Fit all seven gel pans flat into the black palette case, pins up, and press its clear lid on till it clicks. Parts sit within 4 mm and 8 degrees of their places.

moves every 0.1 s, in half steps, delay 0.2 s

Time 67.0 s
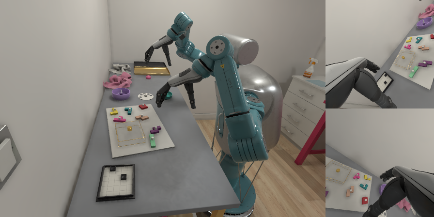C530 R498563479500600501400500507096t515488623i521606624m504606625e538556536 L517573388500600500600500494096t515512623i521394624m504394625e566581348

hold
B500500495
B500500482
B500500465
B500500450
B500500440
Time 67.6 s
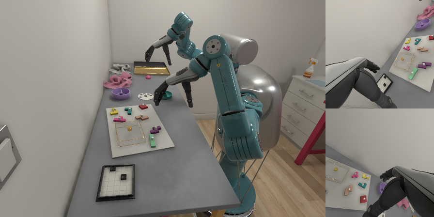C530 R499563484500600501401500511096t515488623i521606624m504606625e539556538 L514573392499600500599501490096t515512623i521394624m504394625e563581349

B500500436
B500500437
B500500443
B500500453
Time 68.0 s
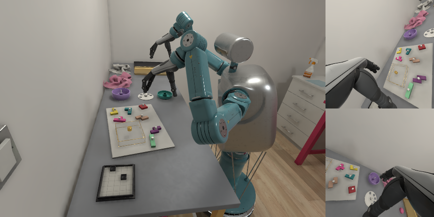C530 R503563509500600500404500529096t515488623i521606624m504606625e552556554 L501573416500600500596500472096t515512623i521394624m504394625e542581364

B500500468
B500500485
hold
hold
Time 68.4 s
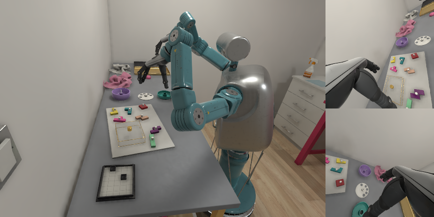C530 R508563526500600500409500541096t515488623i521606624m504606625e565556565 L495573434500600500592500460096t515512623i521394624m504394625e527581379

hold
hold
hold
Li499500500m500504500
Li498500500m500524497
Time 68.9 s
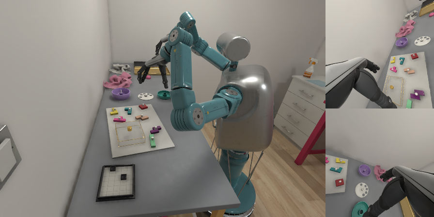C530 R508563525500600501409500541096t515488623i521606624m504606625e565556565 L495573433500600500592501460096t515512623i521394624m504394625e527581379

Li496500500m501551480
Li495500500m502556456
Lm501536456
Lm501514471
hold
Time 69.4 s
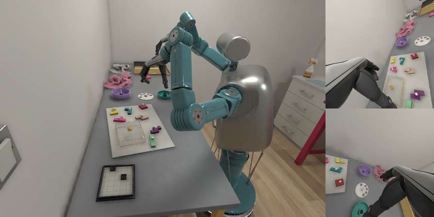C530 R508563525500600501409500541096t515488623i521606624m504606625e565556565 L495573434500600500592500460078t515512623i518394624m505442607e527581379

Lm501501494
L498500501t500499501i500503501
R500490500e506486498 L483510514t500493501i500508501m500500497e497498502
R500474500e515470494 L463526531t500488502i500513501e498496504
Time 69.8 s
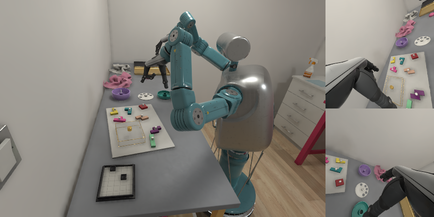C530 R508563525500600501409500541096t515488623i521606624m504606625e565556565 L495573434500600500592501460071t515512623i516396624m506456577e527581379

R501458502e523454488 L445538547t500486501e491498511
R502448499e529446482 L433546558t500489501e478506524
R502442499e533442474 L428554564i500506499e469512535
R500442500e534446468 L425558567t500497498i500510499
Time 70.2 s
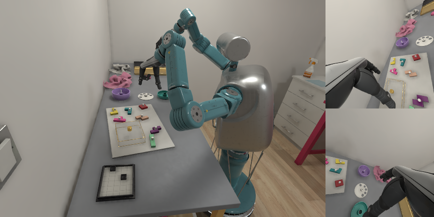C530 R508558525500600501409500541096t515488623i521606624m504606625e568550564 L488578439500600500592500460054t515502625i516410627m506456574e525580380

R500450500e529456469 L424558565t500493499i500511500
R502460499e522468472 L424558565t500490500i500511500
R502476499e513482483 L425558564t500489500i500512500
L426560565t500489500i500512500
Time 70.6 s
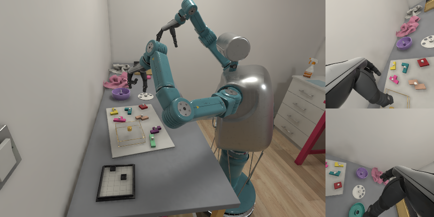C530 R509547525501600500409500541096t515488623i521606624m504606625e575539557 L472590453500600500592500460041t515494624i516419625m506456574e518583389

R500500500 L427564563t500491500i500505500
L428568561t500491500i500505500
L432572559t500490500i499503500
L434578560t500496499i500508498
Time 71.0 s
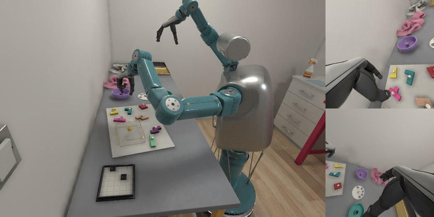C530 R509544525500600501409500541096t515488623i521606624m504606625e576537555 L456602467501600500591500460022t515481625i516431626m506456574e511588401

L440582553t500499500i500502500
L451584545t500499500i500501500
L468580528t501490498i501508498m500500499
L483574514t500499500i500499500m500500501
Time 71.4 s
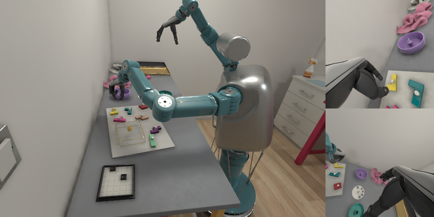C530 R509544525500600501409500541096t515488623i521606624m504606625e576537555 L442619479501600500591500460013t515474624i516437625m506456574e507593415

L492558503t499499500
L497540500t499503501m500500501
L500522500
hold
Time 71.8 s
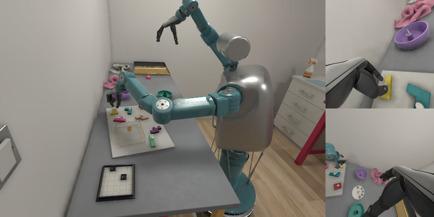C530 R509544525500600501409500541096t515488623i521606624m504606625e576537555 L437634482500600500592500460009t516471624i516437625m506456575e506600419

hold
hold
L499500498t500495500i499503500
L499500496t500494500i500504500
Li500504500
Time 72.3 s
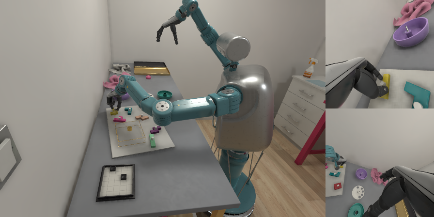C530 R509544525500600501409500541096t515488623i521606624m504606625e576537555 L437637483500600500592501460011t515472624i516435625m506456575e507602419

L499500498t500495500i500505500
Lt500495500i500504500
Li500505500
Lt500499500i500501500
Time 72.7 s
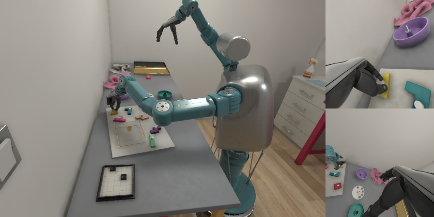C530 R509544525500600500409500541096t515488623i521606624m504606625e576537555 L437637482500600500592500460003t515466624i516439625m506456575e507602418

L500498500t501497498i501504498m500500498
L500492500i501504498m500500497
L500484500t501494499i501506499
L503472500t500494499m500500497
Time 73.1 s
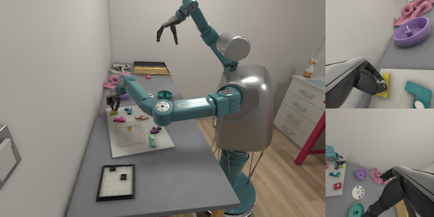C530 R509544525500600500409500541096t515488623i521606624m504606625e576537555 L437637482500600500592500460001t515465625i516441626m506456574e507601418

L503466500m500500497
L501476502m500500497
hold
L500500500
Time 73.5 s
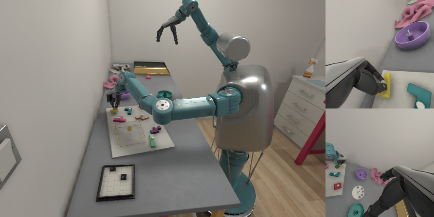C530 R509544525500600501409500541096t515488623i521606624m504606625e576537555 L437631482500600500592501460000t515464625i516442626m506456571e506599419

hold
L500496497
L503476490500496500500
L506454478500490500500
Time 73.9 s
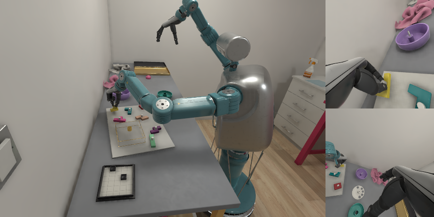C530 R509544525500600501409500541096t515488623i521606624m504606625e576537555 L437630482500600500592500460000t515464625i516442626m506456569e506599419

L517448448501480502500
L528460418501472502500
L530480402502466499500
L531494399502464499500e530494419
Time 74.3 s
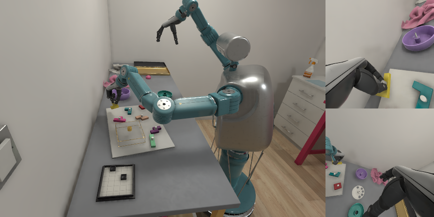C530 R509544525500600500409500541096t515488623i521606624m504606625e576537555 L440622474499600501595502470000t515464625i516442626m506456569e507596414

L531500396500464500500
L533500392500464500500
L532502391500464500500
L532504391500464500500
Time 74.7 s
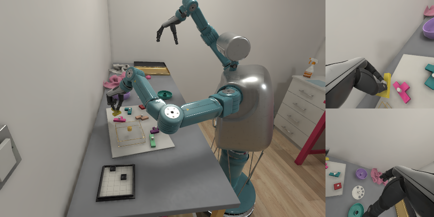C530 R509544525500600500409500541096t515488623i521606624m504606625e576537555 L447620452497600502600503496000t515464625i516442626m506456569e513595397

L533502392501464502500
L533500395501464502500
L530500395500464500500
L530500395500464500500
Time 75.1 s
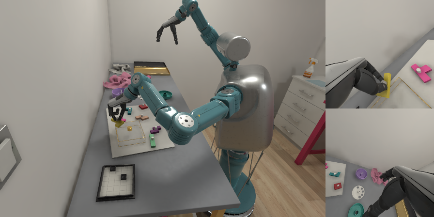C530 R509544525500600500409500541096t515488623i521606624m504606625e576537555 L454620429495600502597504523000t515464625i516442626m506456569e524594381

L530498395500464500500
L532496393500464500500
L532494393500464500500
L533494395500466500500
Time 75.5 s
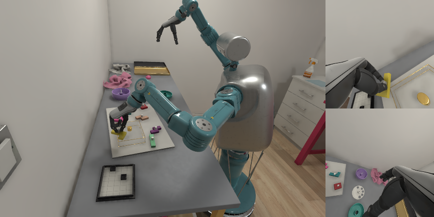C530 R509544525500600500409500541096t515488623i521606624m504606625e576537555 L461620406495600501588504548000t515464625i516442626m506456569e536590370

L531496403498468501500
L527500411498472501500e548486478
L523510429500482500500e540494484
L515522449500490500500e535492487
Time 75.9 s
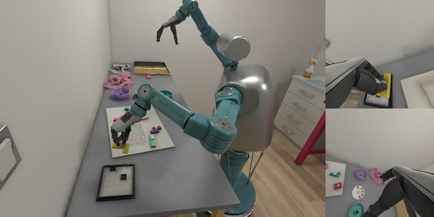C530 R509544525500600500409500541096t515488623i521606624m504606625e576537555 L468619384493600499573505568000t515464625i516442626m506456569e549585363

L510542473e526490491
L504558492e512496496
L502554499
L502538499
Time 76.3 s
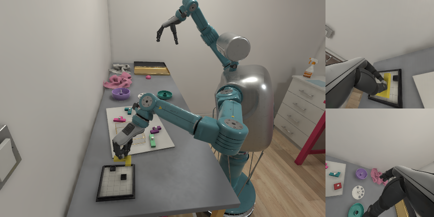C530 R509544525500600500409500541096t515488623i521606624m504606625e576537555 L471626375494600499568505573000t515464625i516442626m506456569e556583360

L503520500
hold
hold
hold
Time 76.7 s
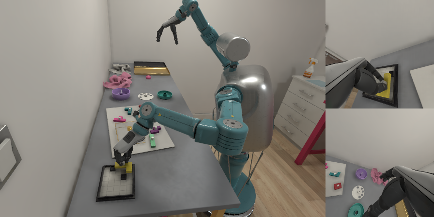C530 R509544525500600501409500541096t515488623i521606624m504606625e576537555 L471633375494600499568505573000t515464625i516442626m506456569e557583360

L500500500
L500504500498500501500
L500506500
L498508501
L502508503
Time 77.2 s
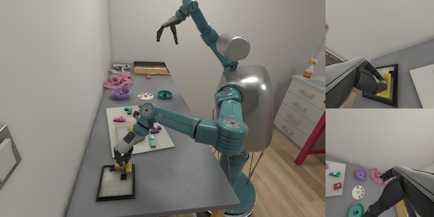C530 R509544525500600501409500541096t515488623i521606624m504606625e576537555 L471633375493600498568506573000t515464625i516442626m506456569e557583360

L506508501
L504508499
L501508502498498497500
L497508502497498492500
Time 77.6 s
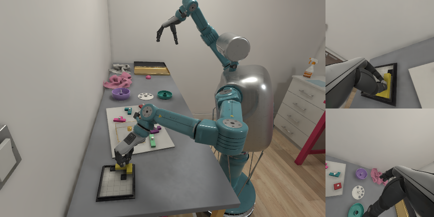C530 R509544525500600500409500541096t515488623i521606624m504606625e576537555 L472635375493600498568506573000t515464625i516442626m506456569e557583360

L494508505497500492500
L496506505498500494500
L497504507498500497500
L500502503498500497500
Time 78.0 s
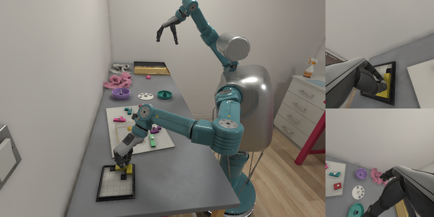C530 R509544525500600501409500541096t515488623i521606624m504606625e576537555 L471637376498600496568504573000t515464625i516442626m506456569e555584361

hold
hold
L500498500t501496499i500504498
Lt500499500i500501500
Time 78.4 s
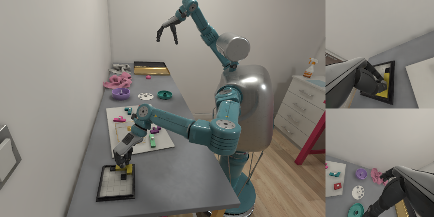C530 R509544525500600501409500541096t515488623i521606624m504606625e576537555 L471637376499600495568504573000t515464625i516442626m506456569e553585361

L500496500t500501500i500499500
L500492500t500501500i500499500
L500476503t500502500i500498500
L499458508t500502500i500497500
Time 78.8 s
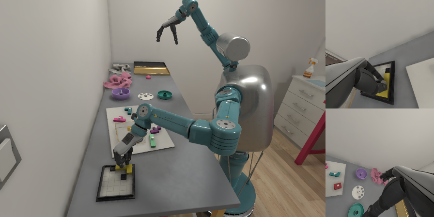C530 R509544525500600501409500541096t515488623i521606624m504606625e576537555 L471637376499600495568504573002t515465625i516441626m506456569e553585361

L496450535500498500500t500505500i499494500m500500501
L494452566502496499500t500505500m500500502
L491466593502494499500m500501503
L488484607500494500500m500501503
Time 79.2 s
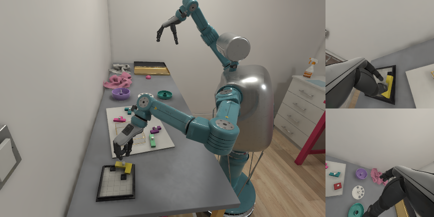C530 R509544525500600501409500541096t515488623i521606624m504606625e576537555 L471628381499600496568504574007t515469625i515437626m506456569e551585362

L486496611500492500500i500500499m500500502
L486500611502492499500m500500502e418526564
L488502610502494499500e426508565
L488500607503494500500e435480567
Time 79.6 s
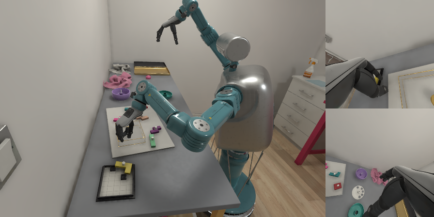C530 R509544525500600501409500541096t515488623i521606624m504606625e576537555 L468625404500600496564503577010t515471625i515435625m506457573e535592371

L488500607503492500500e440462570
L489500604500492500500e443456578
L487502605500494500500e448462585
L485502609503494500500e452472591
